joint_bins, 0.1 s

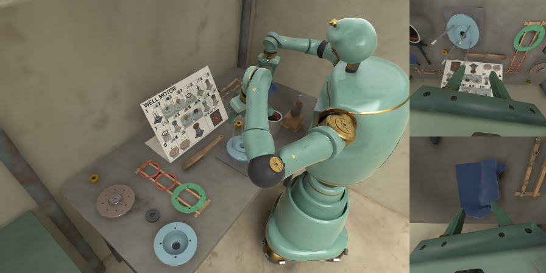R joints 60 65 -46 102 -148 125 -106, 474 -399 106, 0 0 -100, 100 3 0, 59. L joints 120 67 -79 132 137 -110 78, 408 239 303, 31 -15 -94, 42 91 0, 55. Torso joints 277. Base. Camera 158 962 952, 34 -63 -70, -89 -46 -1

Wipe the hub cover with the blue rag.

127 127 124 126 130 122 144 128 129 128 128 128 129 127 128 128 127 128 128 128
